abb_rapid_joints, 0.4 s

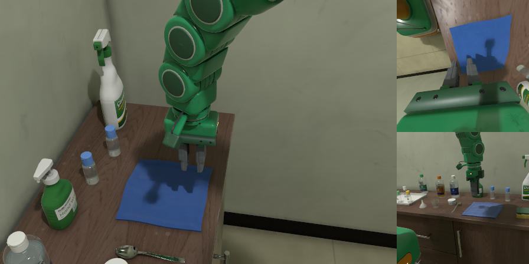R joints -61 9 -1 26 2 16 61, 306 482 924, -1 -1 -100, 1 100 -1, 22. Camera -236 378 1473, 75 13 -65, 17 -99 0
MoveAbsJ [-61.5,8.7,-0.8,26.4,1.8,16.4,61.2], vmax, fine, tool0;
g_MoveTo 21.7;

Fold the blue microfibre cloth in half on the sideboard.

MoveAbsJ [-59.3,10.1,-0.6,28.3,1.3,12.3,59.3], vmax, fine, tool0;
g_MoveTo 21.1;
